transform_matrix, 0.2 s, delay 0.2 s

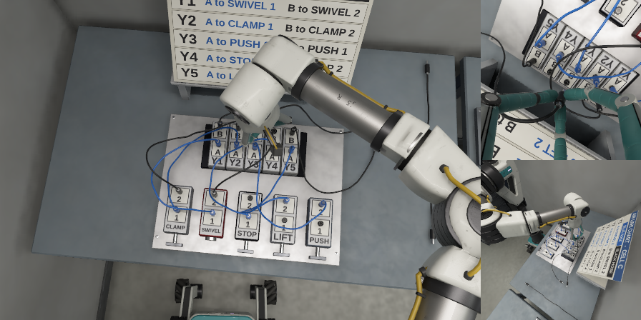R 616 -102 190, 18 -10 -98, 4 100 -9, 8, tips 0 -11 197, 10 5 198, -8 4 198. Base. Camera 310 -67 1083, 24 1 -97, 2 -100 -1
matrix: -0.983 0.036 0.179 0.616 0.020 0.995 -0.095 -0.102 -0.182 -0.090 -0.979 0.190; gripper: 0.008; thumb: 0.000 -0.011 0.197; index: 0.010 0.005 0.198; middle: -0.008 0.004 0.198
base: 0.000 0.000 0.000

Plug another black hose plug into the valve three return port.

matrix: -0.973 0.031 0.230 0.648 0.003 0.993 -0.121 -0.093 -0.233 -0.117 -0.966 0.129; gripper: 0.000; thumb: 0.000 -0.004 0.196; index: -0.003 -0.002 0.193; middle: 0.002 0.000 0.194
